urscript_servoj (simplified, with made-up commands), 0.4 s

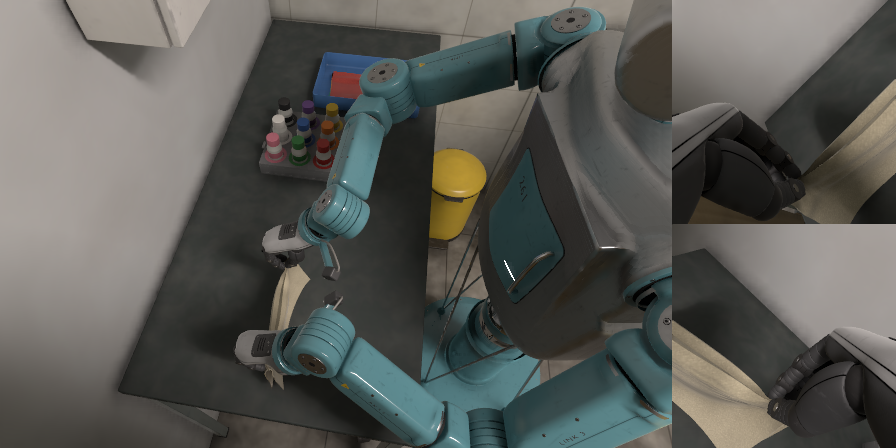R joints 74 10 -85 87 33 -90 88, 532 -13 137, -2 -2 -100, 98 -22 -1, 0, tips 16 48 122, 20 59 125, 5 60 123. L joints 38 20 -28 98 20 -83 20, 561 175 137, 2 2 -100, -98 17 -1, 0, tips 17 -41 123, 20 -56 125, 5 -53 124. Torso joints 351. Base. Camera 442 375 885, 0 -54 -84, -100 1 0
right: servoj([1.2915, 0.1709, -1.4774, 1.5115, 0.5692, -1.5785, 1.5306])
right: rq_move(255)
right: set_thumb([0.016, 0.048, 0.122])
right: set_index([0.020, 0.059, 0.125])
right: set_middle([0.005, 0.060, 0.123])
left: servoj([0.6701, 0.3426, -0.4810, 1.7167, 0.3412, -1.4424, 0.3410])
left: rq_move(255)
left: set_thumb([0.017, -0.041, 0.123])
left: set_index([0.020, -0.056, 0.125])
left: set_middle([0.005, -0.053, 0.124])
set_torso([0.351])
set_base([0.000, 0.000, 0.0000])

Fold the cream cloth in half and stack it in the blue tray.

right: servoj([1.2399, 0.1562, -1.5081, 1.4407, 0.5371, -1.5065, 1.5339])
right: set_thumb([0.018, 0.060, 0.116])
right: set_index([0.021, 0.047, 0.121])
right: set_middle([0.005, 0.059, 0.123])
left: servoj([0.6294, 0.3341, -0.4940, 1.6460, 0.3222, -1.3525, 0.3313])
left: set_thumb([0.018, -0.056, 0.116])
left: set_index([0.020, -0.043, 0.120])
left: set_middle([0.004, -0.050, 0.122])
set_torso([0.378])
